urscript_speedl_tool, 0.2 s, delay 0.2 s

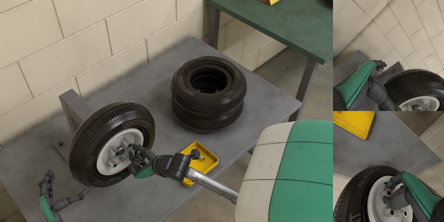R -138 950 695, -65 0 76, -24 95 -21, 13, tips 15 32 124, 24 60 126, 7 60 126, -10 40 66, -21 39 60. L -329 934 576, 48 1 88, 88 -1 -48, 96, tips 15 21 118, 21 -115 119, 4 -115 120, -13 -116 117, -28 -113 96. Base. Camera 1208, -3 74 67, 100 4 0

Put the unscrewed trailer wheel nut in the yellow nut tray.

speedl(in_tool([-0.001, 0.003, -0.001, 0.01, 0.01, -2.07]), a=5) # right
rq_move(255) # right
set_thumb([0.001, 0.007, -0.004]) # right
set_index([-0.003, -0.006, 0.000]) # right
set_middle([0.004, -0.006, 0.000]) # right
set_ring([0.000, 0.000, -0.013]) # right
set_little([0.002, 0.000, -0.008]) # right
speedl(in_tool([0.000, 0.000, 0.000, 0.00, 0.00, 0.00]), a=5) # left
rq_move(0) # left
set_thumb([0.000, 0.000, 0.000]) # left
set_index([0.000, 0.000, 0.000]) # left
set_middle([0.000, 0.000, 0.000]) # left
set_ring([0.000, 0.000, 0.000]) # left
set_little([0.000, 0.000, 0.000]) # left
set_base([0.000, 0.000, 0.00])
